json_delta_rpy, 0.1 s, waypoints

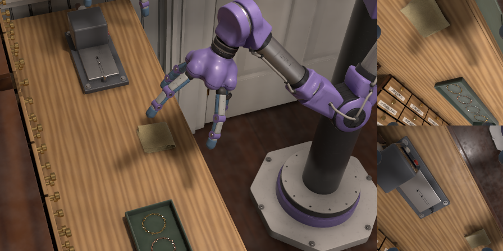R 745 0 1111, 0 0 -100, -47 88 0, 195, tips 0 -110 179, 109 0 179, 0 109 179, -109 0 179. L 608 383 1028, 42 22 -88, -81 -35 -47, 195, tips 0 110 179, 110 0 179, 0 -110 179, -110 0 179. Camera 756 1380 2172, -10 -64 -76, -99 10 4

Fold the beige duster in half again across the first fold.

{"done": true}
